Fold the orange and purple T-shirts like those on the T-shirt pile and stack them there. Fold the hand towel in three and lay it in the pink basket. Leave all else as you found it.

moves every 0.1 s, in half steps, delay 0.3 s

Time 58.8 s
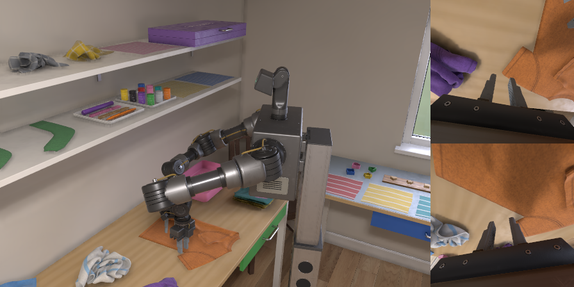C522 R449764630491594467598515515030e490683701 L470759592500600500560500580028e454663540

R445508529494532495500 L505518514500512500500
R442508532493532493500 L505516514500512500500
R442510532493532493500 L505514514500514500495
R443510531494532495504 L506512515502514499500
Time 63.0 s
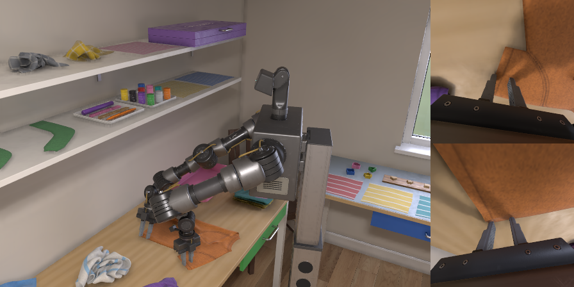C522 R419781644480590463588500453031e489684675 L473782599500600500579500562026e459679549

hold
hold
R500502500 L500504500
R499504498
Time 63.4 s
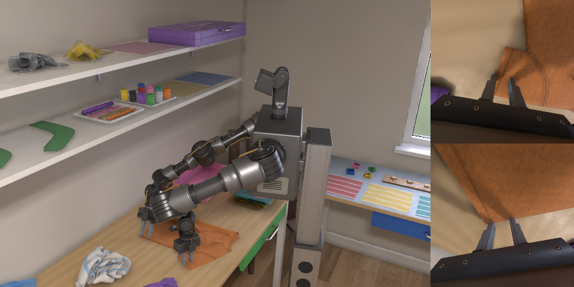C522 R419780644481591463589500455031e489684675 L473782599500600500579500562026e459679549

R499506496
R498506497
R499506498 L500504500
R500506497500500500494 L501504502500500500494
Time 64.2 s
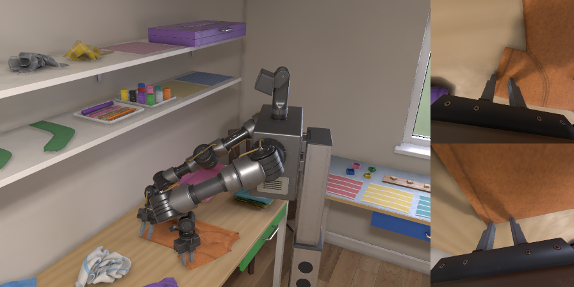C522 R419781643481591463589500454031e491686671 L473782599500600500579500562026e459679550

R509506496 L506504505
R509506496500500500496 L505506504500500497490
R509506496 L505506504500500497492
R509506496499500498495 L505504504502500499492
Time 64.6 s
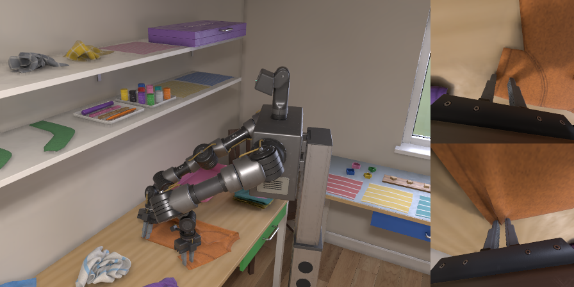C522 R420781643480591462589500454012e490685673 L474782600499600500579501562016e459680550

R509506496 L505504504500500500495
R509506499 L504504502
L504506502
hold
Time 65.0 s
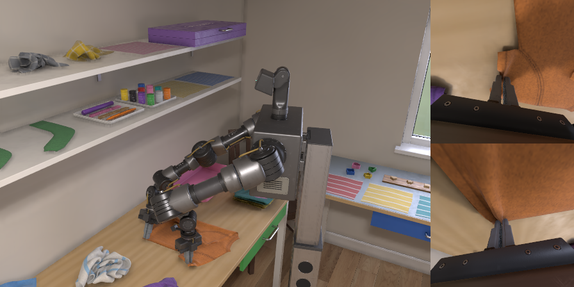C522 R421781642480590462589500454003e489684676 L475782601500600500579500561006e459680551

R504506499
L501504502
hold
hold
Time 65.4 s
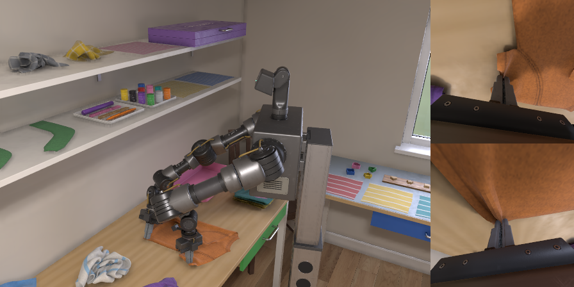C522 R422781642480590462589500454003e489684678 L475782601499600500579500562003e459680551

R507502503501500502500 L503490505498500501500
R508492504499500506500 L504472509494500502500
R510482510499500508500 L504452517489500505500
R510472515496500512500 L509440523485500506500
R510468517496498515500 L514438530483500507500e486448594
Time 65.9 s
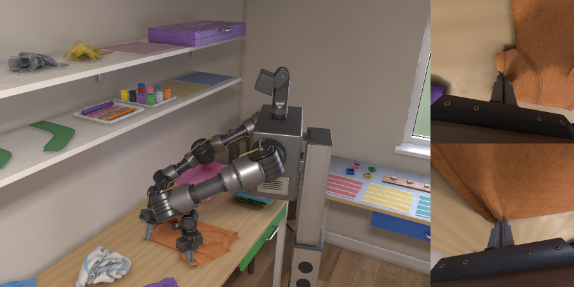C522 R423781642479590462589502454003e488682684 L476780602499600499579502561003e458679553

R510468517494498516500 L519442533481500508500e489432619
R511472519493498515500 L521448539481500511500e501428636
R515478524492498513500 L522454545481500508500e516428640
R513482525490498514500 L526464550483500507500e529434634
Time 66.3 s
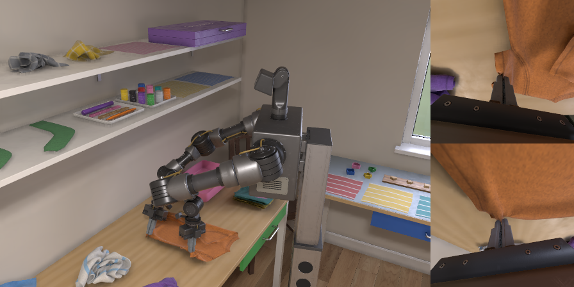C522 R425775645470587460589509455003e488679701 L478768607494599488578512561003e456669571

R514486527488498514500 L529472551486500505500e536454612
R514490527488498514500 L528484554489500505500
R515496528486498512500 L525496556491500504500
R514502527485498510500 L527510559
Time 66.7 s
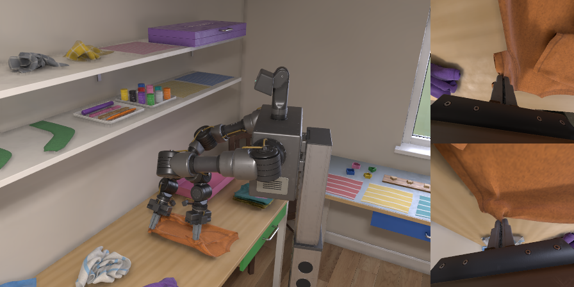C522 R428771651462580453588515455003e492679715 L484759618488596476577524559003e461656597

R514508530484496509500 L531518557501502502500
R515512528486496508500 L531528554504502499500
R515516528486498508500 L532538551506500498500e531540527
R515516524487498506500 L528546549508500497500e530550518
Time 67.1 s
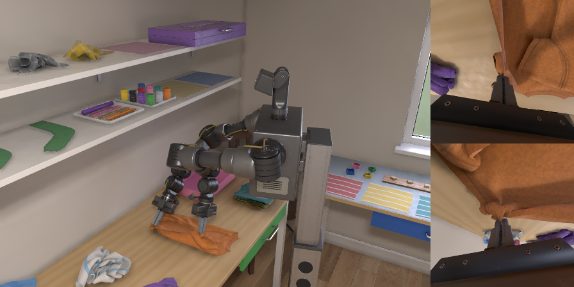C522 R430771656458573446588517455003e499682725 L489761629487595473577527558003e469659610

R511518522490498507500 L522550545506500498500e533548518
R507516517492498506500 L518544536506500498500e528540515
R508512514 L515536524e522538507
R505506507497500502500 L509520513e512526499
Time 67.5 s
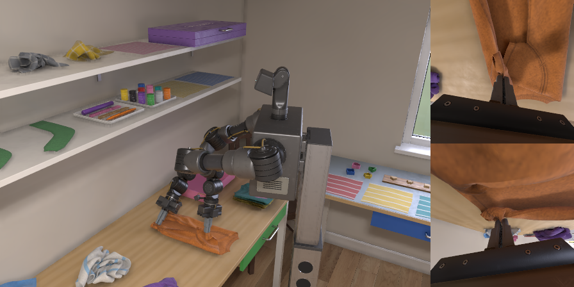C522 R433774661456566439588517455003e504687729 L494770639488597477578524559003e475667615

R501502502498500501500 L503508505
hold
hold
hold
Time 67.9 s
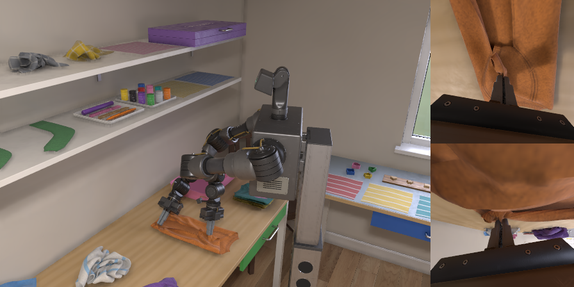C522 R434776663455563437588517455003e506689730 L497775642489597478578522559003e479673616

hold
R500498503505500497500 L503504508507500495500
R500498507509502496516 L509508516514500492514
R501498512514502492500 L516512526520500491512e481518467
R504498517516504491518 L520512535524500488500e484532460
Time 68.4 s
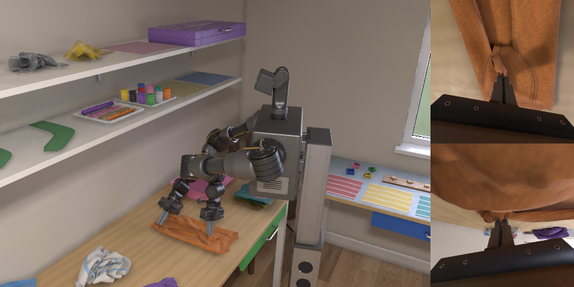C522 R434776663455564438588517455003e506688730 L497775643490597480578521559003e478673615

R507492520516504491500 L529510544527500486500e485540452
R512488524517504490500 L532508548530500484500e487542448
R517480527520504491500 L533506550533500484500
R520474528520502491505 L530504550533500484500
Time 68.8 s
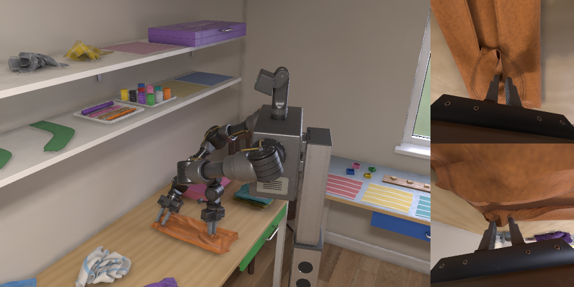C522 R435775666458572446587517455026e504684732 L501777650498600495579505561015e475678608

R522470528521502488500 L527496542530500486500
R524466530520504486500 L522486531524500488504
R530462532521504485500 L516472518514500492500
R537458535521504485503 L506464505508500497508
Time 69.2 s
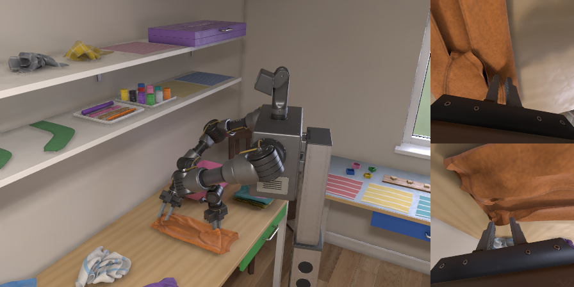C522 R438770672462582457588517455031e502675736 L507778659509598517578483560015e473684599

R540458533518502484500 L497458492
R542462531517502486500 L491458477502500499505
R543468526512502486500 L487456465498500501500
R546472519511502487503 L485458454494500502505
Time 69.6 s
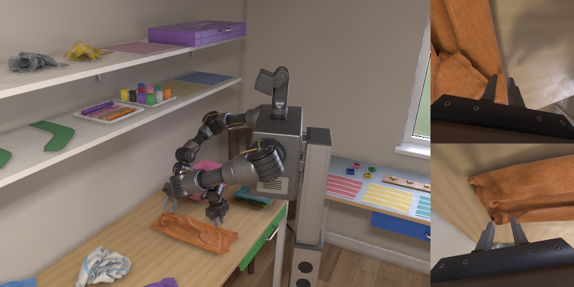C522 R445762679469590470588515455034e501665740 L509771661512597523578476558023e470682596

R548472520511502487500e497460510 L480458451492500503500
R549474521511502487500e497466507 L478460449492500503505
R549474521511502487500e500470507 L477460447492500503500
R548478520511500487503e500472507 L478462449494500502503
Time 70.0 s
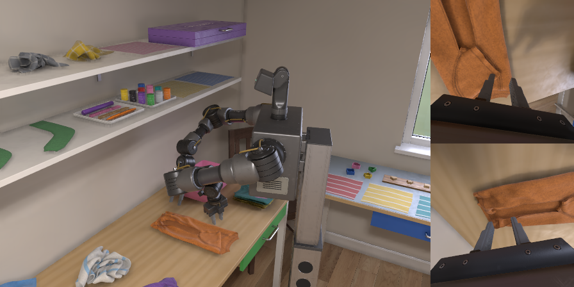C522 R454756684477595479588511454037e501658742 L505762653510597521578479559033e464676591

R542482517510500490500 L483470458494500502500
R531488512507502493500 L490478468
R515492507 L494486485497500502500
R505498504500500497500
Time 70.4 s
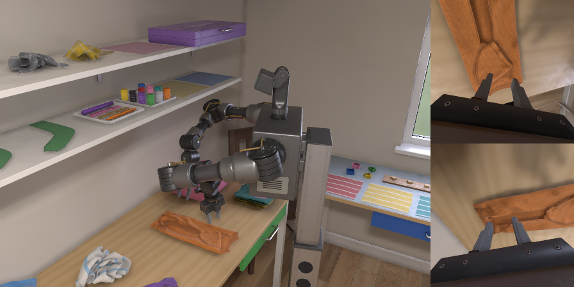C522 R464751688484598486589508455040e501652744 L501755643508598517578483560041e459669585

hold
hold
hold
R502500499 L502500499
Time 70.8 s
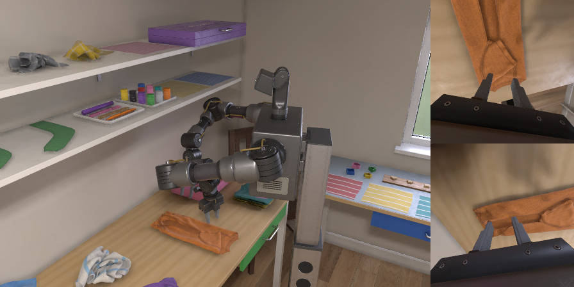C522 R466750689486598487589507454040e501651744 L500753641507598516578484560041e459667585

B500500499
B500500490
B500500473
B500500455
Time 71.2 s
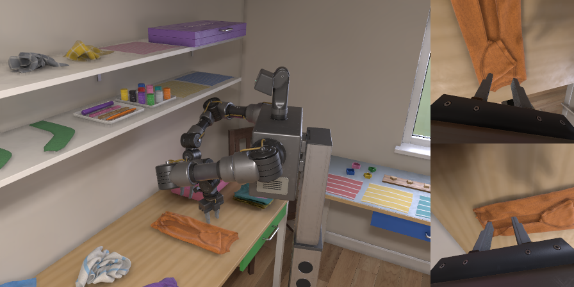C522 R466750689486598487589507454040e501651744 L500753641508598516578484560041e459667585

R503500505 B500500443
L503500505500502500500 B500500439
B500500443
B500500456
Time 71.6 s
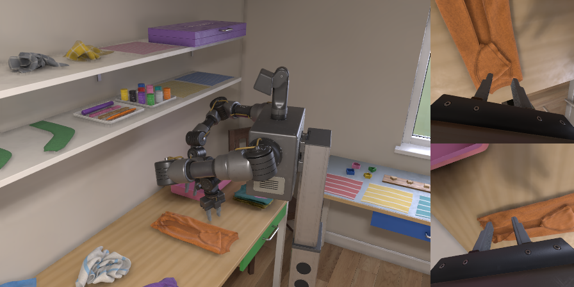C522 R475750701485598489583507444040e516651752 L504753649509598515585484551041e456667598

L498498497 B500500474
hold
R495500496 L497500495500498500500
hold
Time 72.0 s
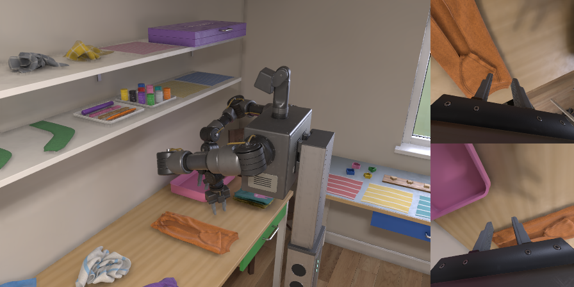C522 R488750714483598491575507434040e535651759 L509753659511598513591484538041e455667615

hold
hold
R505502494 L501502494499492498500
R510504483500498500503 L499504488499484498503
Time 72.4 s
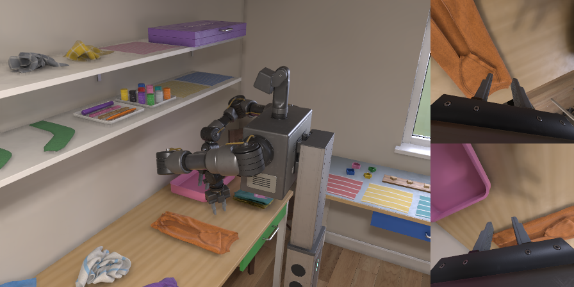C522 R487750714483598491575507434040e535651759 L509753658511598513591484539041e454667615

R515506472 L500504483498476497500
R517506468500496500496 L501504480498470497496
R521506468500496497500 L501506480498466497500
R523506467500496497500 L498506480498464497500
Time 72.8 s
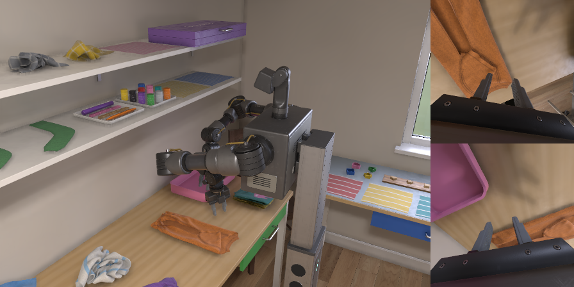C522 R489751711483598491575507434043e534652758 L509754656511598513586484548044e454668613

R523510467499496498500 L499506478497466495500
R521512468499496498500 L501506477497466495500
R520512466500496500500 L501508477497466495500
R520508466500496500500 L501508477495466496500
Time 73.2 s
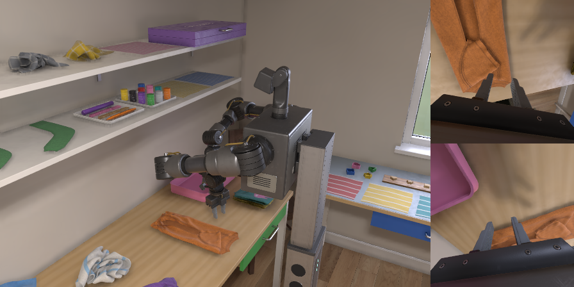C522 R493752704485598490577506437039e532654756 L508755652511598514571483568039e453671609

R520508466500496497503 L501508477496466498503
R520508466500496497500e480506482 L499506478498466497500
R522508465500496500500 L499506478497466495500
R520508466500496500494 L498504480497466495494e493494490
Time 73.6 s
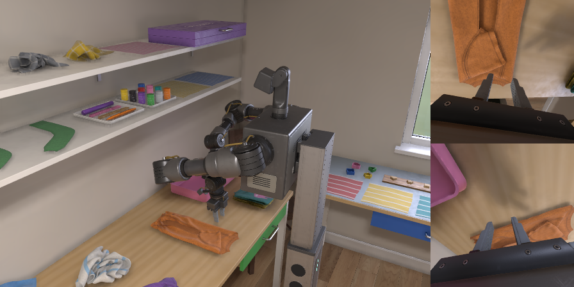C522 R497755697486599490579505439039e529657754 L509756648510599514552483584039e452674606

R521510468499496498500 L501506480498466497500e494492495
R521510468499496498500 L501506480498466497500
R523510467499496498500 L501508477497466495500
R522508465502496499500 L501506477497466495500
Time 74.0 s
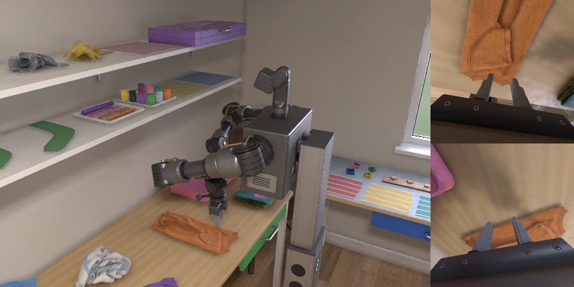C522 R501756690487599490581505441036e526659750 L508757643509598515530483594036e451674604

R522508465502496499500 L501508477497466495500
R523508467499496498500 L502510479496466498500
R523508467499496498503 L502510479496466498503
R523506467499496498500 L503508480497466495500
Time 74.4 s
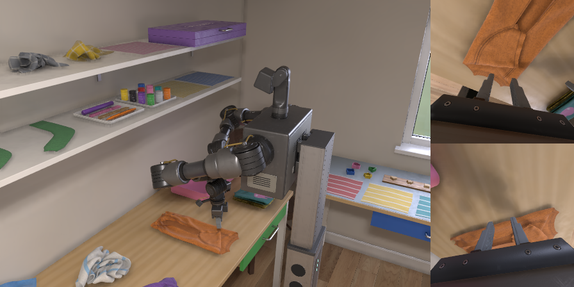C522 R506758683488599490582504443036e523663746 L509759639509599515505485599036e451676600

R521506468502496499500 L499508478497466495500
R521508468502496499494 L498508477497466495494
R521508468499496498500e482510471 L500508476498466497500
R521508468499496498500e482510471 L500508476498466497500
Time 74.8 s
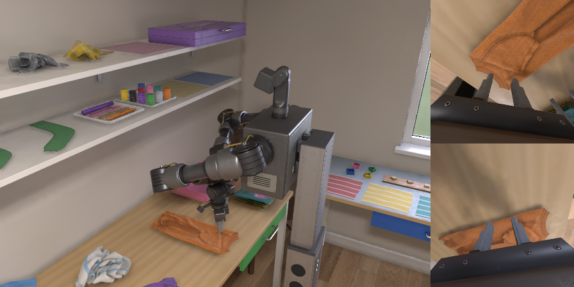C522 R511760677489599489584503446039e520666741 L509761635508599514481488597039e451679597

R521506468 L502506479497466495500
R523508467500496500500 L501506480497466495500e498496494
R523508467499496498500 L501506480498466497500e496494498
R523508467500496497500 L499506478498466497500
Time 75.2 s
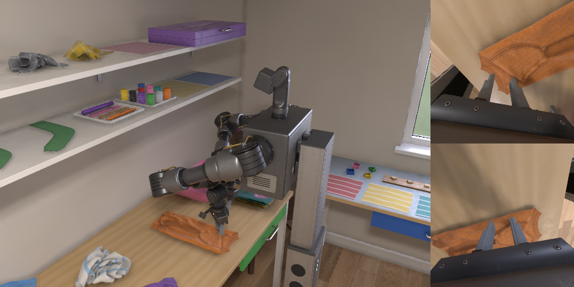C522 R515761670490599488585502448033e516669735 L509763630508599514457491590033e450682593

R520508466502496499503 L501506477497466495503
R517508468500496500500 L500506476495466496500
R518508467499496498500 L500506476495466496500
R520506469499496498495 L499508478497466495494
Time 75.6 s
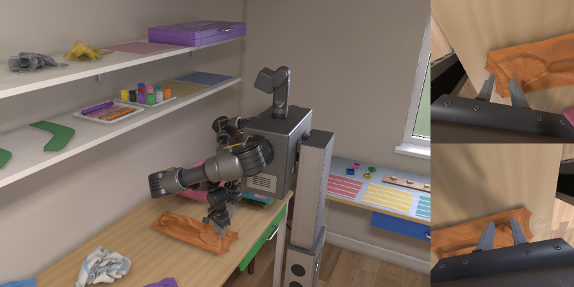C522 R519763663492599488587502450033e513672728 L509764626507599514436494577034e450682591

R520506469502496499500 L499508478497466495500
R521506468502496499500 L499508478498466497500
R519506472 L500506483498472497500
R513506481499498498500 L502504486498478497500
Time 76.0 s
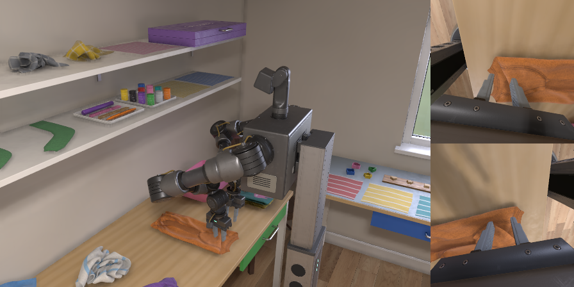C522 R523765657493599488588501453030e510676721 L509765621507599512419498559030e449684587

R507504490 L503502493499488498500
L502500499
hold
hold
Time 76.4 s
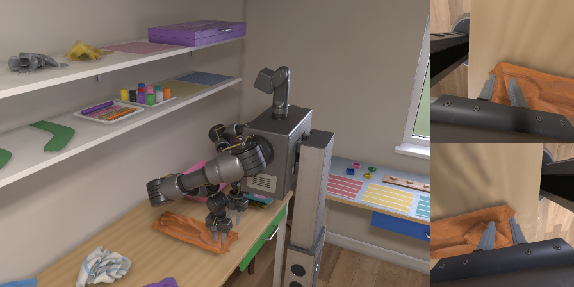C522 R526766652494599488589500454031e509678716 L509766618507599512411500545030e450685584

hold
L480498507500500500503
L459494515501500502496
L437492522
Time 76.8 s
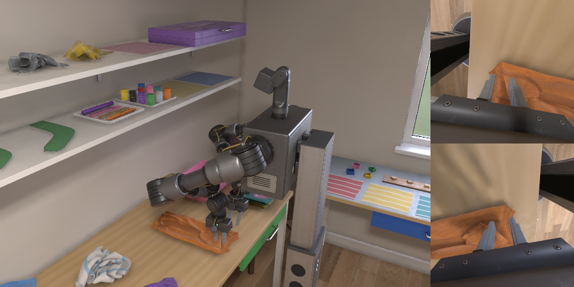C522 R526766652494599488589500454031e509678716 L509766618507599512411500545030e450685584

L425492529501500502491e476462470
L414496534501500502500e479462471
L412498535502500503500e484468474
L412498535e487472478
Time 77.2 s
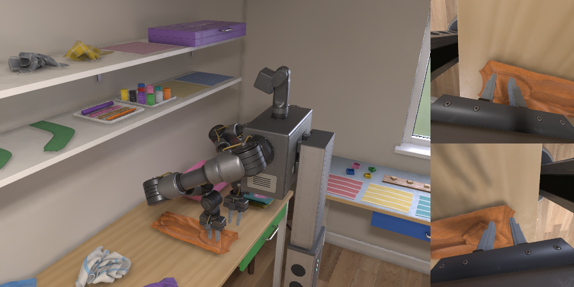C522 R526766652494599488589500454031e509678716 L495765623505599513411499545024e446679578

L411496534502500503495
L411496534
L409496535
L413494537502500503500
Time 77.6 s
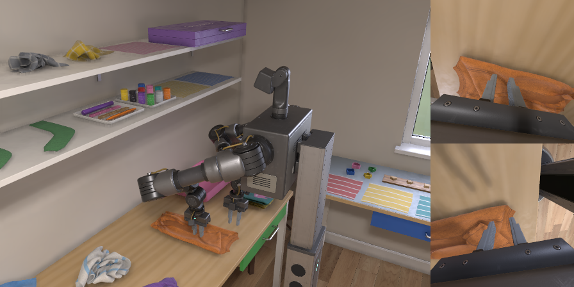C522 R526766652494599488589500454031e509678716 L480765629504599514411497546019e443673574

L416494537501500504496
L413496537e495478521
L412502535501500502497e497482524
L414508534502500503500e500490524
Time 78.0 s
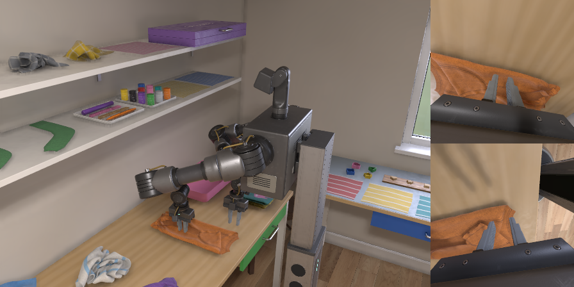C522 R526766652494599488589500454031e509678716 L461764637502599515411495546015e441669574

L418514534e504500529
L424526534503498505500e508510539
L433540538
L445548539502500506500
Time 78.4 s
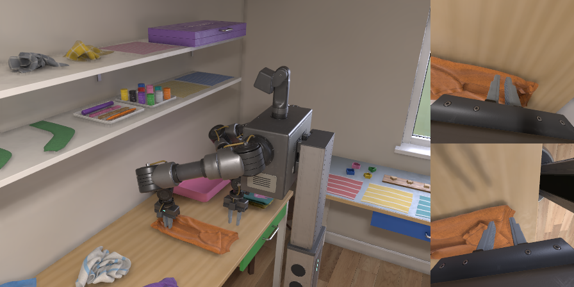C522 R526766652494599488589500454031e509678716 L444765644501599515411494546012e441667580

L455550544502500506500
L476544556
L496534567
L511520578504500502500
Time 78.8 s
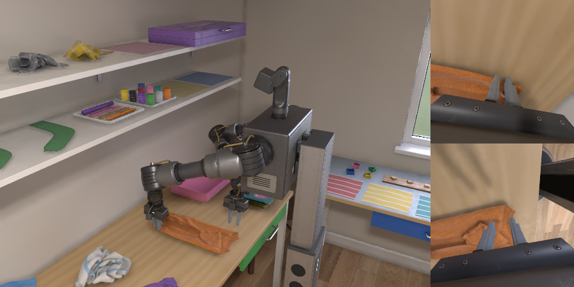C522 R526766652494599488589500454031e509678716 L431774652498599517411491545012e445672591

L520506584505500504504
L524490576508500504500
L523474560
L522458531504500502500
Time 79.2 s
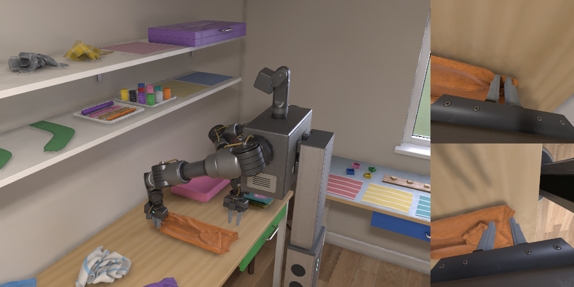C522 R526766652494599488589500454031e509678716 L433779670497598519411488545012e454677606

L528448505500500500508
L535450470498500497500e462464453
L546458448497500495503
L549472431495500493500
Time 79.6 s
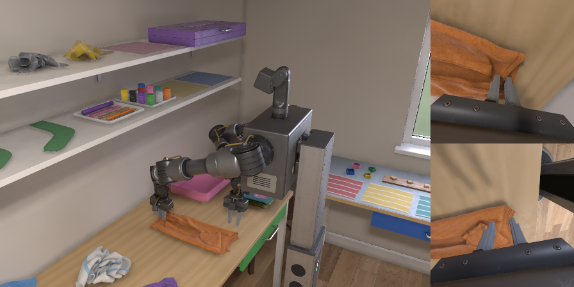C522 R526766652494599488589500454031e509678716 L437771675496598521412487545020e453673608

L551480427494500492503
L551480427494500492500
L549476428494500492503
L553474426493500493500e481484445
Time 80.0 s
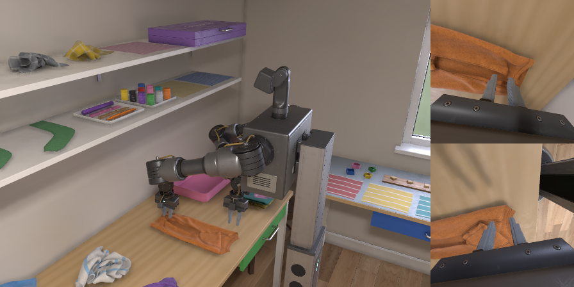C522 R526766652494599488589500454031e509678716 L447765663499598518411491545026e446669595

L552474428493500493500e484482453
L548478439494500492500
L536486455495502493500
L520494473
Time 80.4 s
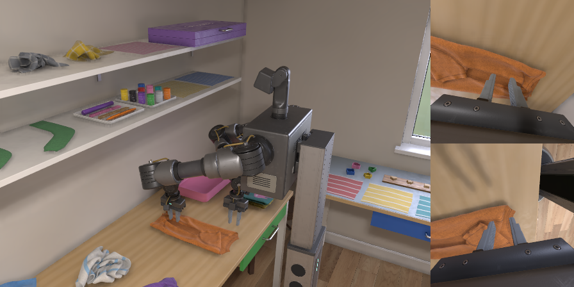C522 R526766652494599488589500454031e509678716 L457759648503599515411496545029e442666584

L507498490499500498504
hold
L501500502499500498500
hold
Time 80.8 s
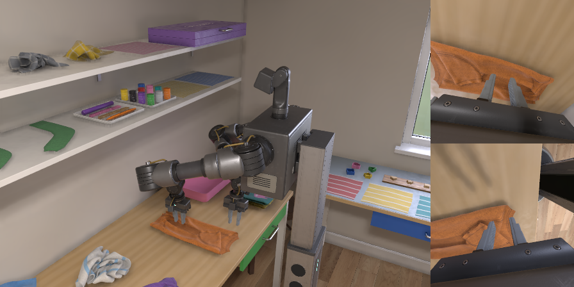C522 R526766652494599488589500454031e509678716 L462757642506599513411499545029e441666579

L500500500500500500497
hold
hold
L516504491
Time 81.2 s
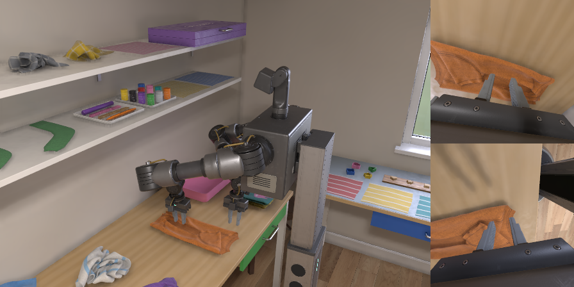C522 R526766652494599488589500454031e509678716 L462757642507599513411500545033e441666580

R500502500 L534508483
L556514472
L567518467
R502502499 L574520462
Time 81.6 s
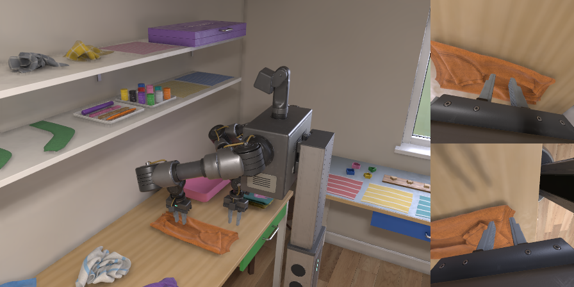C522 R526766652494599488589500454031e509678716 L465758641506599513411500545030e441667579

R503504500 L578520462500500500505e510526500
R501504502 L577520463e511528502
R500504500 L574520467
L573520465499500498497
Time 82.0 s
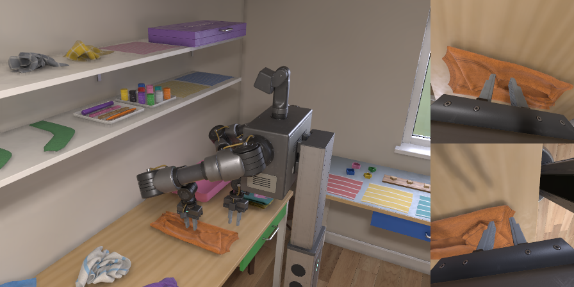C522 R526767652494599488589500454031e510679716 L480762633506599513411500545030e443673577

R499504498 L571518465
R500510500 L569520466
R500518500 L566526468
R500532500 L556540472
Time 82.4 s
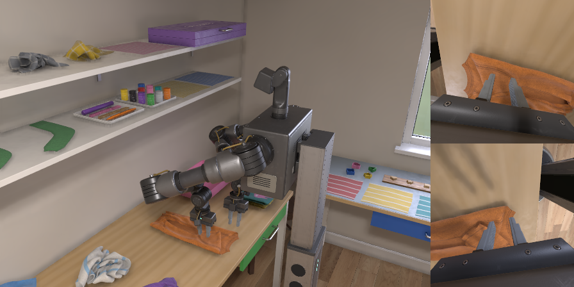C522 R526767652494599488589500454031e510679716 L495766626507599513411500545032e446680578

R500546500 L544552476
R502550499e520532503 L530554484
R502544499 L521544488
R500526500 L511524495
